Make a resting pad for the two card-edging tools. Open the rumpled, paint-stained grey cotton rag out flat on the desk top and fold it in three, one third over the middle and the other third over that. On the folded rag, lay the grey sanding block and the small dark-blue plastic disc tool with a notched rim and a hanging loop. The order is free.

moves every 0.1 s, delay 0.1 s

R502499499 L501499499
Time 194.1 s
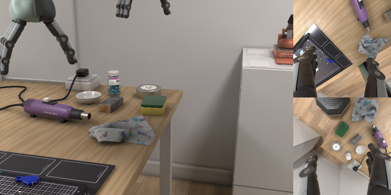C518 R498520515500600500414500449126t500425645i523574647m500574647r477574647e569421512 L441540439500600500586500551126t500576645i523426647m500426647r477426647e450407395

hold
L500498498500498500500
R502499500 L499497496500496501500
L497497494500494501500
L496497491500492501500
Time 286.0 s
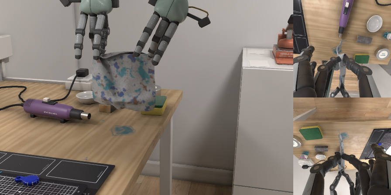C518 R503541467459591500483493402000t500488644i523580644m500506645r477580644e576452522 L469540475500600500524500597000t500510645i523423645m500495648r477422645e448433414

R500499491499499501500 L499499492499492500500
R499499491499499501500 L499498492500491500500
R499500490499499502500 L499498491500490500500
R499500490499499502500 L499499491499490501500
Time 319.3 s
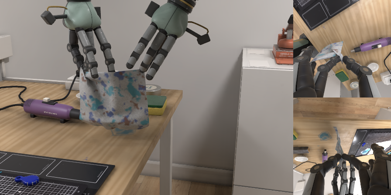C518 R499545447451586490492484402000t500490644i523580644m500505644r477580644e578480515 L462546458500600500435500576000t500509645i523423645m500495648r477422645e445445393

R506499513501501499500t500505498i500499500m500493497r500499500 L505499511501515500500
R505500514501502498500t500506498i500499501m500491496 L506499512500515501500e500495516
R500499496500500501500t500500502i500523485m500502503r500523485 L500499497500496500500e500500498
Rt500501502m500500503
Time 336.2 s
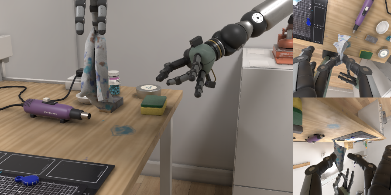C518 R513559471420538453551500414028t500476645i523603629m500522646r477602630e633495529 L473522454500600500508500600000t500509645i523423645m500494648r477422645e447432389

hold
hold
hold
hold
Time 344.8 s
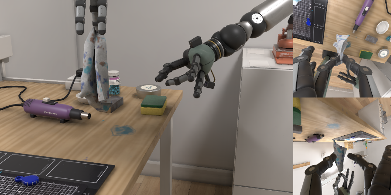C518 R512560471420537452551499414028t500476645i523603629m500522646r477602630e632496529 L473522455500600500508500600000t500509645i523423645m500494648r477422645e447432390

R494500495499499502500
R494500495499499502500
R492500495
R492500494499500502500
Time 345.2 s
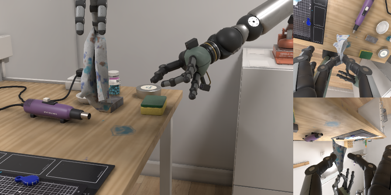C518 R508560469420534451552499414028t500476645i523603629m500522646r477602630e629498527 L473522455500600500508500600000t500509645i523423645m500494648r477422645e447432390

R491500494499499502500
R490501493499499502500
R489500492499499502500
R490500493499500502500
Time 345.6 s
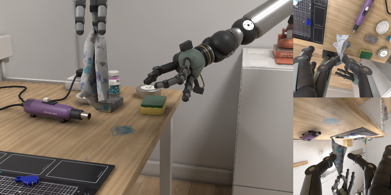C518 R504560466419532450553500415028t500476645i523603629m500522646r477602630e626500525 L473522455500600500508500600000t500509645i523423645m500494648r477422645e447432390

R490500493499500502500
R490500492499499502500
R488500491499499503500
R488500491499500503500
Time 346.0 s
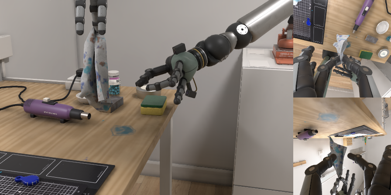C518 R498560463419528448554500416028t500476645i523603629m500522646r477602630e620504522 L473522455500600500508500600000t500509645i523423645m500494648r477422645e447432390

R488500491498500502500
R489499492498499502500
R489499492499499502500
R489500492499500502500
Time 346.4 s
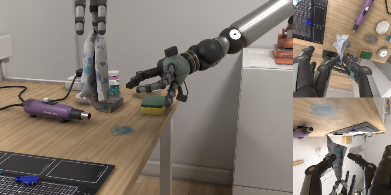C518 R493561459419524447555499416028t500476645i523603629m500522646r477602630e615506518 L473522454500600500508500600000t500509645i523423645m500494648r477422645e447432390

R489500492
R490499492
R490499493
R491499492e487501497
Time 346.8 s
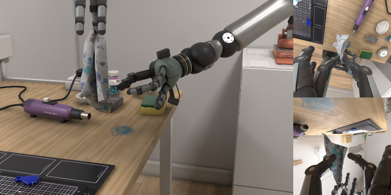C518 R488561456418522447555499416028t500476645i523603629m500522646r477602630e610508515 L473522454500600500508500600000t500509645i523423645m500494648r477422645e447432390

R492499493
R492499493
R493499494
R495499494
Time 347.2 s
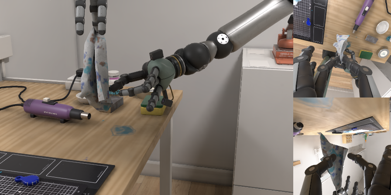C518 R483561452418522447555499416028t500476645i523603629m500522646r477602630e606508513 L473522455500600500508500600000t500509645i523423645m500494648r477422645e447432390

hold
R500499499
hold
hold
hold
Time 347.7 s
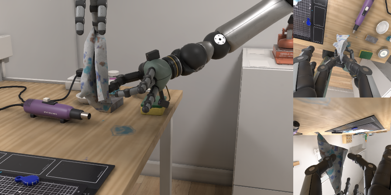C518 R482561451418522447554499416028t500476645i523603629m500522646r477602630e605509513 L473522455500600500508500600000t500509645i523423645m500494648r477422645e447432390

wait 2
R501499499
R499499498
R498500497
R498500496
R498500495501499501500
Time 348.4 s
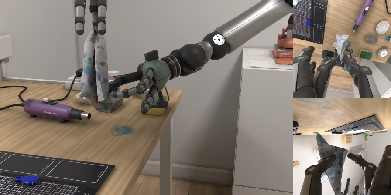C518 R481561451418522447554499416028t500476645i523603629m500522646r477602630e604509512 L473522455500600500508500600000t500509645i523423645m500494648r477422645e447432390

R497499495
R498499495
R498499495
R498499494
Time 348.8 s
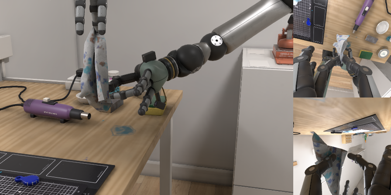C518 R479561448419522446555500417028t500476645i523603629m500522646r477602630e602509511 L473522455500600500508500600000t500509645i523423645m500494648r477422645e447432390

R499499494
R499499493
R500499494
R500499495
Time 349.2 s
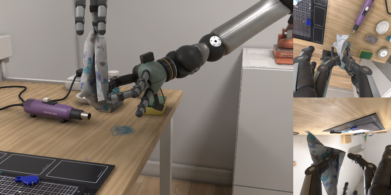C518 R478561446419522446555501417028t500476645i523603629m500522646r477602630e601510509 L473522455500600500508500600000t500509645i523423645m500494648r477422645e447432390

R501499496
hold
R501499499
hold
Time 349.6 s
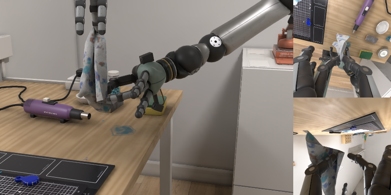C518 R478561445419522446555501417028t500476645i523603629m500522646r477602630e601510509 L473522455500600500508500600000t500509645i523423645m500494648r477422645e447432390

hold
hold
hold
hold
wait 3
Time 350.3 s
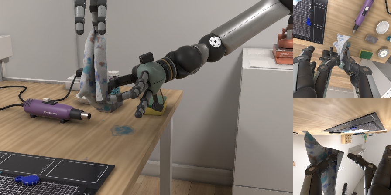C518 R478561445419522446555501417028t500476645i523603629m500522646r477602630e601510509 L473522455500600500508500600000t500509645i523423645m500494648r477422645e447432390

hold
hold
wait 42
R501499499t500502500m500499500
R500499498500500499500t500505500m500496500
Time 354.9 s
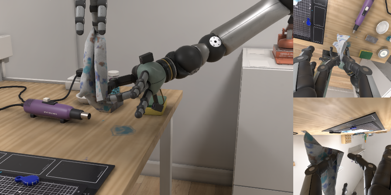C518 R478561445419522446555501417028t500476645i523603629m500522646r477602630e601510509 L473522455500600500508500600000t500509645i523423645m500494648r477422645e447432390

R499498498
R499497498t500505500m500496500
Rt500505500m500496500
R501499499t500505500m500496500
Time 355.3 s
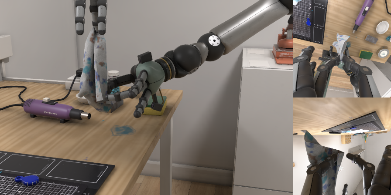C518 R477561444419523446555500417020t500481645i523603629m500518646r477602630e600510509 L473522455500600500508500600000t500509645i523423645m500494648r477422645e447432390

Rt500505500m500496500
Rt500505500m500496500
Rt500505500m500496500
Rt500505500m500496500
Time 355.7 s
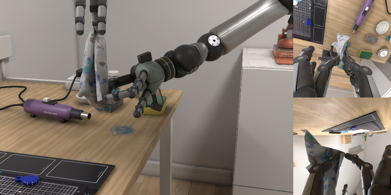C518 R477561444419523446555500417008t500487645i523603629m500513646r477602630e600510508 L473522455500600500508500600000t500509645i523423645m500494648r477422645e447432390

R501499500t500505500m500496500
Rt500505500m500496500
Rt500505500m500496500
Rt500505500m500495500
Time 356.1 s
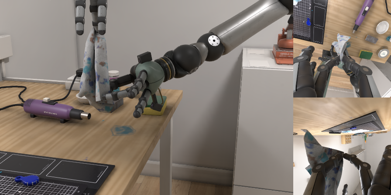C518 R477561444419523446555500417000t500492645i523603629m500509647r477602630e600510508 L473522455500600500508500600000t500509645i523423645m500494648r477422645e447432390

Rt500506500m500494500
Rt500503499m500496499
Rt500512495i500498502m500484493r500498501
Rt500520489i500495504m500472484r500494505
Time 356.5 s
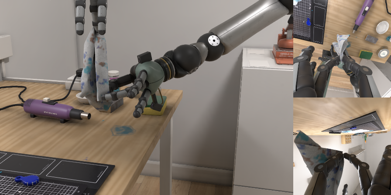C518 R477561444419523446555500417000t500492647i523603629m500509648r477602630e600510508 L473522455500600500508500600000t500509645i523423645m500494648r477422645e447432390

Rt500526485i500493506m500464477r500494505
Ri500494505r500494505
Ri500494505r500494505
Ri500494505r500493505
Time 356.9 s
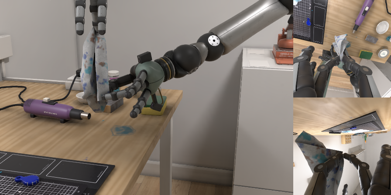C518 R477561444419523446555500417000t500493647i523597634m500509648r477596635e600510509 L473522455500600500508500600000t500509645i523423645m500494648r477422645e447432390

Ri500494505r500493504
Rr500494504
Rr500493504
Rr500493504
